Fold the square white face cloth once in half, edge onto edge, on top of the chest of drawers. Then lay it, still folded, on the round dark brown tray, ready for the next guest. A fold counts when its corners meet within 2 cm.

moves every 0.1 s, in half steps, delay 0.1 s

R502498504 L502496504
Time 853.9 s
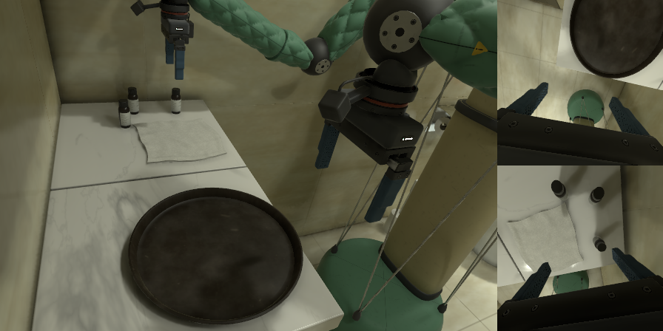C534 R458571458500600500463500593110e564561511 L539564336500600500463500593110e651502275

L500496503
R501502506499502504500
R498510512498502512500e504502517
R498516519498502519500e513506537
R501520524497504526500e523512550
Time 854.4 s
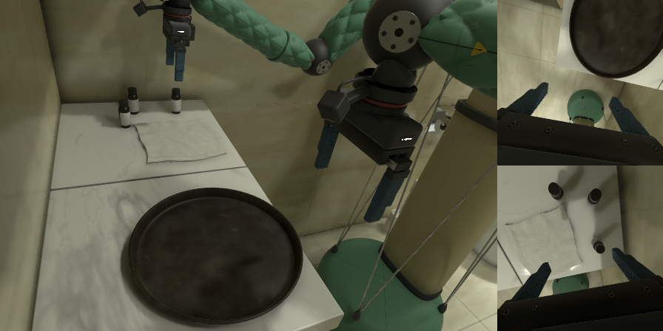C534 R457573459494600500464498593110e565562514 L539564336500600500463500593110e650502275

R502522525496504530500e532514562
R508522522493502533500e538512570
R513518519491500536500e543510577
R497498500499500502500
R499498502
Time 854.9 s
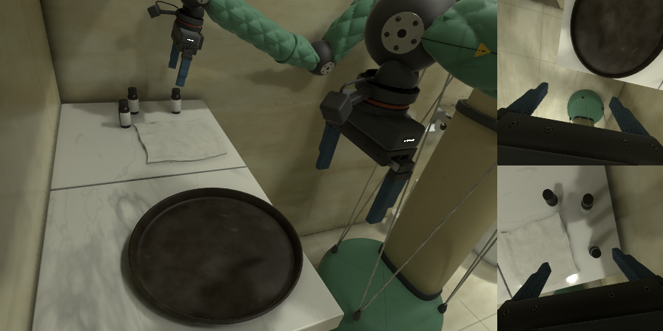C534 R458576462479598498467495594110e572565525 L540564336500600500463500593110e651503275

R500498500 L502496501
hold
L503496503
hold
Re501504464
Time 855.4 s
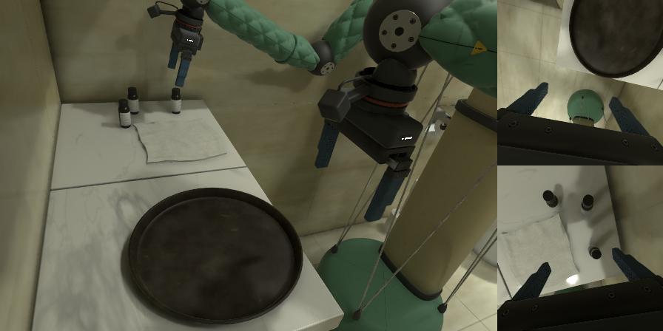C534 R457576462478598498466495594110e572565525 L539564336500600500463500593110e650503275

Re509512442
R503498500e512514435
Re511512434
Re506506448
hold
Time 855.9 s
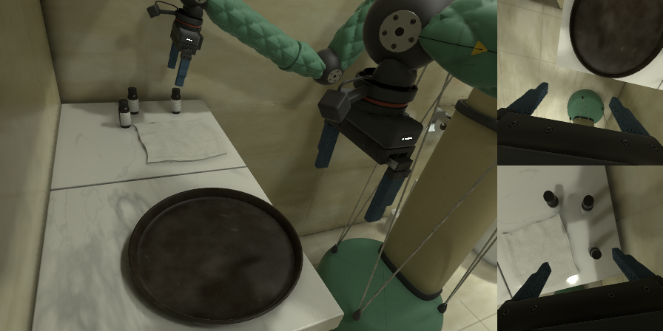C534 R457576462478598497466495594110e576569513 L539564336500600500463500593110e650503275

hold
hold
hold
hold
R508498499497500503495 L492502516502510504495
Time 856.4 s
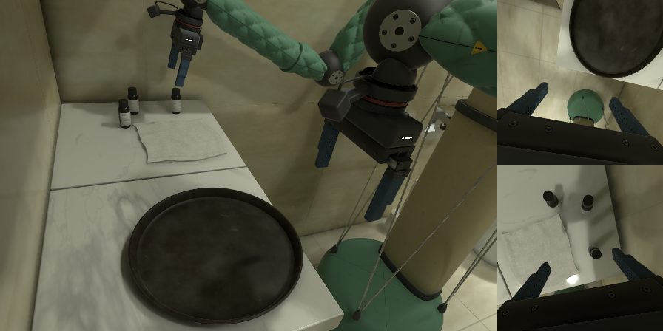C534 R457576462478598498466495594110e577569511 L539564336500600500463500593110e650503275

R514498496496498507484 L482508534502520510484
R521500494494498513500 L473516555503530513500
R525500492490498518472 L467520569503538515487
R529504490489496520500 L459524581503542518500
R529506490489496520486 L456528588503546521486e453528531
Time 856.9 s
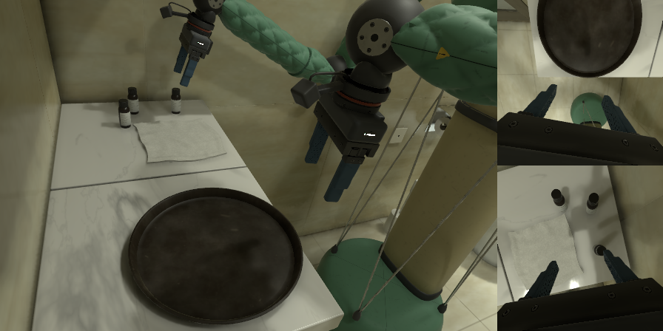C534 R462576460468594492465496594081e584573513 L532569349490599504488495599081e646506278

R526508490489496520500 L453528591505546522500e451528535
R525510492490496518487 L452528590505544519487e450530539
R525510495492496516500 L455526590504540517500e450532542
R523512498490498518487 L456528591504538517487e449532543
R521514499492498516500 L456528591504536517500e449530546
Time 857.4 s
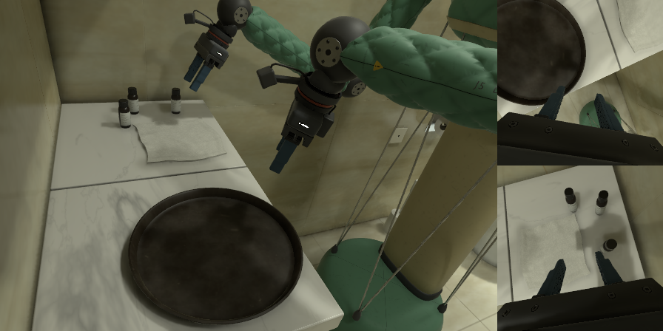C534 R469579457453586482462498593044e599579517 L519577373477596515530492595044e634514287

R518516500493496515487 L456524588504532517487e448528548
R516516503493496515500 L457526589503530515500e447528552
R516520506493498515500 L456528591503530513500e443528557
R513520506493498512500 L457526589503526513500e443526559
R512524507494498511500 L459528588503524513500e448524560
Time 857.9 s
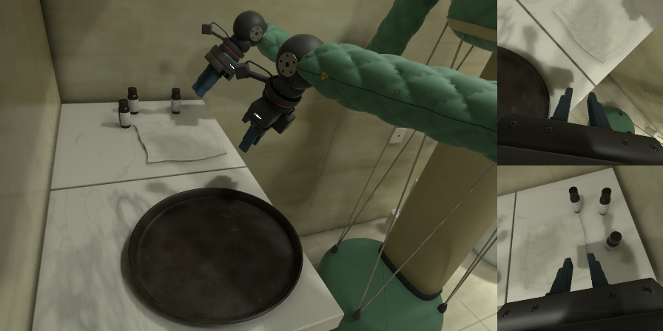C534 R473585457442578476460499592028e613582521 L507585397471592526558495582028e620521300

R511524509495498509500 L460526586502522510500e448524563
R510526510495498509500 L459524581502518510500e448520563
R505522509496498507500 L467522569502514507500
R505518509498500506500 L473516558501512506500
R503512505 L481512542502508504500
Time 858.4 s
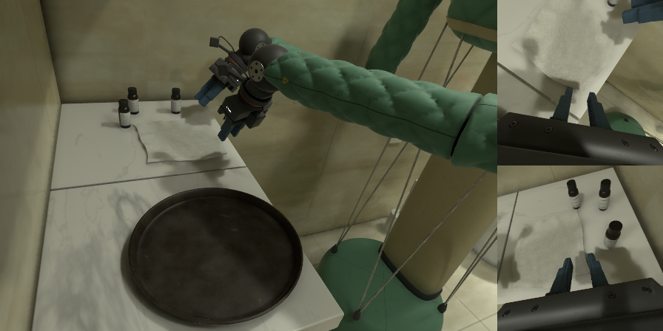C534 R475592460437572471459500591028e622583525 L496593418469589533571499570028e607526315

R505508504499500502500 L489508530502504504500
R503502503 L497502513500502503500
hold
L501496498
hold
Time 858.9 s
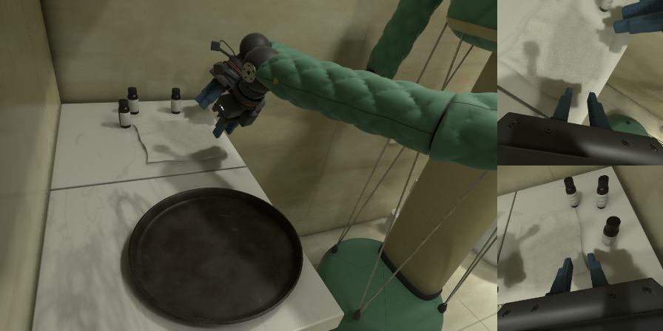C534 R475594461436571471459500591028e624583526 L493594424468588534574500568028e604528321

hold
hold
R504494498 L504496498
L505494497
R504494498
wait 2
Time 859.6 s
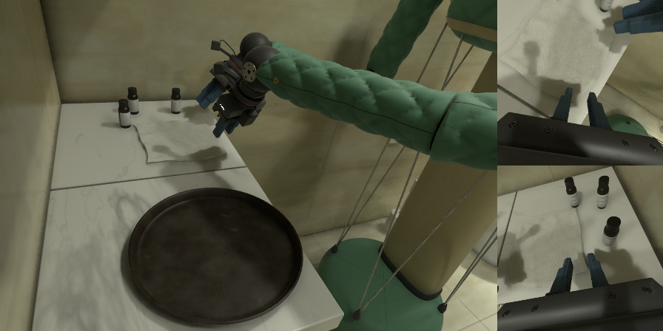C534 R475593461436571471459500591028e624583526 L493594423468588534574500568028e604528320

L503496500
R501502498498500506500 L503502500
R501514498494500516500 L503514497
R503526500491500521500 L503526497
R504534501488500524500 L503532497
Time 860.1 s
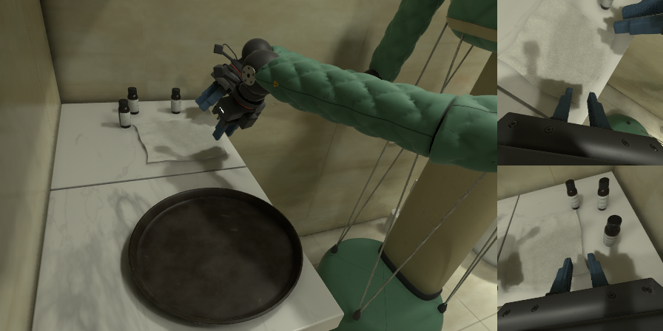C534 R475596460431565469459500591028e626583527 L493597423468588534574500568028e604529321

R504534501490500525500 L503532500
R503528500490500525500 L503530500
R501520498492500519500 L501526498
R503518500495500512500 L503522500
R504514498497500503489 L503514500500500500489
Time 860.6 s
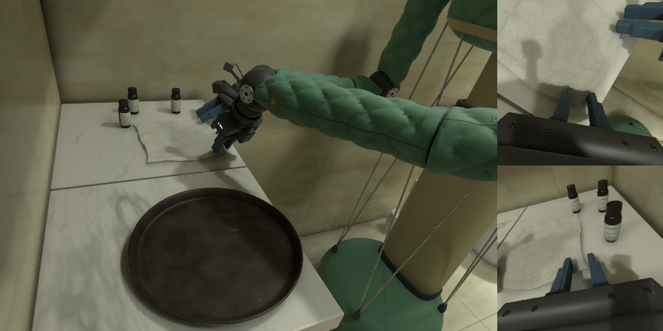C534 R475604461420548464459500591028e636584529 L493605423468588534574500568028e605532323

R504506495 L501506496
R504506495501500498481 L498506496501500498490
R504506495 L497506495501500498490
R502506494501500498495 L497506495498500499492
R504506493 L497506495498500499492
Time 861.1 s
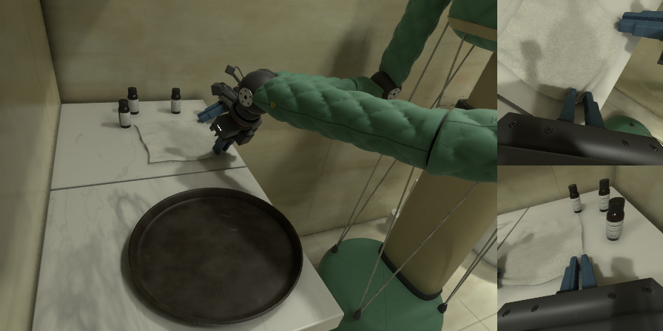C534 R476605459419546463459500591004e637584528 L492606422468588535574500568009e605533324

R504506495 L500506497
L500504497
R501498496502500494500 L497498497501500498495
R495486493506500487500 L492486494
R482472490511500480500e451500475 L485470490501500496500e479480501
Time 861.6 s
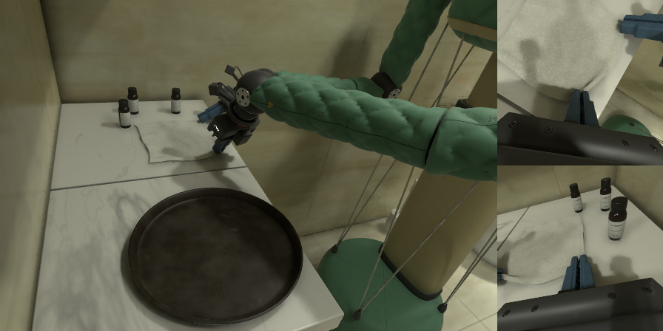C534 R476605458420548464459501591004e637584527 L491605421469588535574499567004e605532324

R470458486513500475500e423498468 L475458487502500494500e471472504
R473460486512500476500e423496470 L475460487502500494500
R489478494506500487500e452496483 L488478493
Re478498492
hold
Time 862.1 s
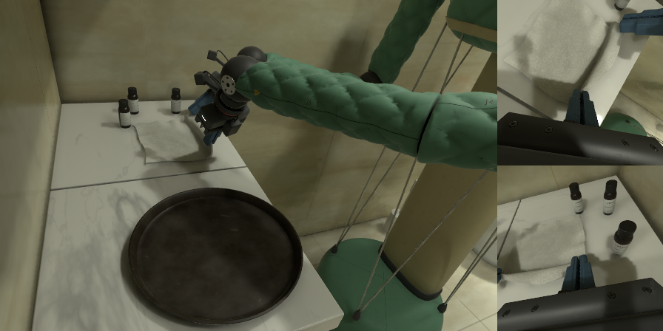C534 R470598456430564468459500591004e624584522 L486599419472589536574496567004e601527323

hold
hold
hold
R473474488507500485500 L477472487503500497500
R448450478514500470500 L454448477504500493500
